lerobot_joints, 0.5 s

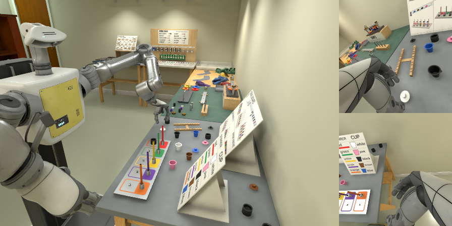R joints 57 109 -61 105 -52 61 -141, 477 -383 221, -27 64 -72, 84 -21 -50, 47, tips 13 19 134, 25 82 136, 7 82 135, -10 43 71. L joints 93 78 -98 129 -117 90 -52, 481 328 73, 1 -1 -100, -58 -82 0, 46, tips 13 -19 134, 26 -82 136, 7 -82 135, -11 -43 71. Torso joints 633. Base. Camera 760 -677 579, -21 89 -40, 97 23 1
{"right_j1.pos": 57.3, "right_j2.pos": 108.6, "right_j3.pos": -61.0, "right_j4.pos": 105.0, "right_j5.pos": -52.3, "right_j6.pos": 61.2, "right_j7.pos": -141.5, "right_grip.pos": 46, "right_thumb_x.pos": 13.3, "right_thumb_y.pos": 18.7, "right_thumb_z.pos": 134.3, "right_index_x.pos": 25.4, "right_index_y.pos": 82.2, "right_index_z.pos": 135.6, "right_middle_x.pos": 6.9, "right_middle_y.pos": 82.5, "right_middle_z.pos": 135.1, "right_ring_x.pos": -10.5, "right_ring_y.pos": 43.3, "right_ring_z.pos": 71.2, "left_j1.pos": 93.2, "left_j2.pos": 78.1, "left_j3.pos": -97.9, "left_j4.pos": 129.4, "left_j5.pos": -116.7, "left_j6.pos": 90.0, "left_j7.pos": -52.0, "left_grip.pos": 45, "left_thumb_x.pos": 13.4, "left_thumb_y.pos": -19.2, "left_thumb_z.pos": 134.1, "left_index_x.pos": 25.6, "left_index_y.pos": -82.1, "left_index_z.pos": 135.7, "left_middle_x.pos": 7.3, "left_middle_y.pos": -81.6, "left_middle_z.pos": 135.4, "left_ring_x.pos": -10.9, "left_ring_y.pos": -43.1, "left_ring_z.pos": 71.1, "t1.pos": 633.4, "forward.pos": 0.0, "left.pos": 0.0, "turn_left.pos": 0.0}

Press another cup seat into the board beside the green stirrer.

{"right_j1.pos": 57.2, "right_j2.pos": 108.5, "right_j3.pos": -61.0, "right_j4.pos": 104.9, "right_j5.pos": -52.4, "right_j6.pos": 61.1, "right_j7.pos": -141.5, "right_grip.pos": 45, "right_thumb_x.pos": 13.2, "right_thumb_y.pos": 18.7, "right_thumb_z.pos": 134.3, "right_index_x.pos": 25.7, "right_index_y.pos": 82.0, "right_index_z.pos": 135.6, "right_middle_x.pos": 6.9, "right_middle_y.pos": 82.2, "right_middle_z.pos": 135.2, "right_ring_x.pos": -10.3, "right_ring_y.pos": 43.3, "right_ring_z.pos": 71.8, "left_j1.pos": 89.9, "left_j2.pos": 90.3, "left_j3.pos": -101.8, "left_j4.pos": 123.9, "left_j5.pos": -120.8, "left_j6.pos": 81.6, "left_j7.pos": -61.9, "left_grip.pos": 45, "left_thumb_x.pos": 13.6, "left_thumb_y.pos": -19.1, "left_thumb_z.pos": 134.1, "left_index_x.pos": 25.6, "left_index_y.pos": -82.2, "left_index_z.pos": 135.7, "left_middle_x.pos": 7.3, "left_middle_y.pos": -81.6, "left_middle_z.pos": 135.4, "left_ring_x.pos": -10.9, "left_ring_y.pos": -43.1, "left_ring_z.pos": 71.3, "t1.pos": 634.5, "forward.pos": -0.1, "left.pos": 0.1, "turn_left.pos": 0.0}
